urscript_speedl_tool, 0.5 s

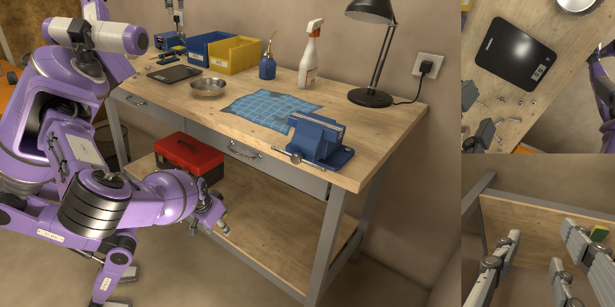R -34 767 726, 29 90 31, -74 0 68, 44. L -228 206 1341, 0 100 0, 6 0 -100, 128. Camera 1397, 0 55 84, 100 0 0

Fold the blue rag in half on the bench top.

speedl(in_tool([-0.101, 0.000, -0.217, 0.00, 0.00, 0.00]), a=5) # right
rq_move(167) # right
speedl(in_tool([0.000, 0.000, 0.000, 0.00, 0.00, 0.00]), a=5) # left
rq_move(0) # left
